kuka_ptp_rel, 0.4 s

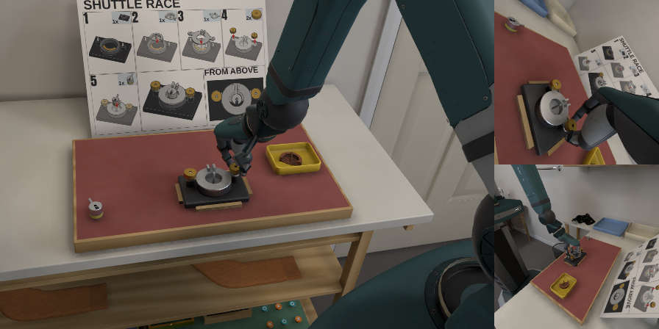R joints 5 45 117 -21 -19, 589 -42 79, 4 -20 -98, 98 17 1, 8, tips 13 30 124, 16 62 126, 6 44 67. Torso joints 716. Base. Camera -47 398 689, 63 -47 -62, -53 -84 9

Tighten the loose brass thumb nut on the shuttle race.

PTP_REL {A1 1.17, A2 0.06, A3 -0.48, A4 1.93, A5 17.48}
GRIP(0.0)
SET_middle({middle_x 0.1, middle_y 0.1, middle_z -3.3})
